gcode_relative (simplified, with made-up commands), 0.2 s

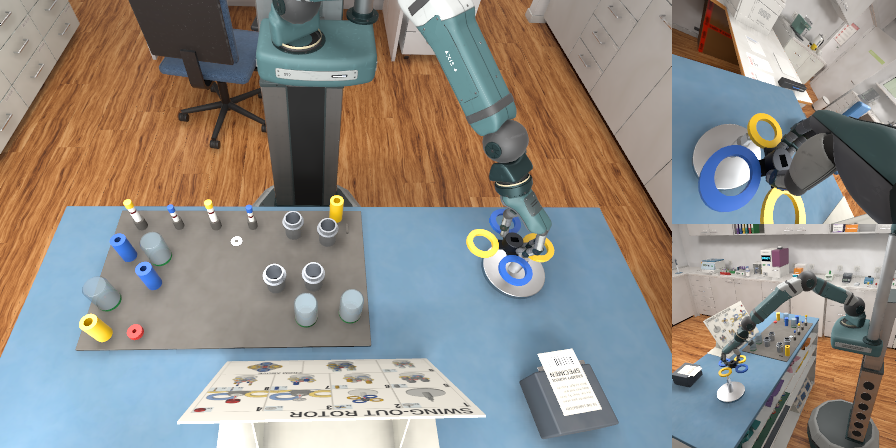R 598 469 160, 0 -1 -100, 76 65 -1, 30, tips 15 24 124, 21 69 125, 4 70 125. Base. Camera 1039 51 862, -56 5 -83, 2 100 4

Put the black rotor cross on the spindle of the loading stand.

G91 G1 X-5.3 Y39.7 Z-3.2 A0.1 B0.1 C2.5 S15.0
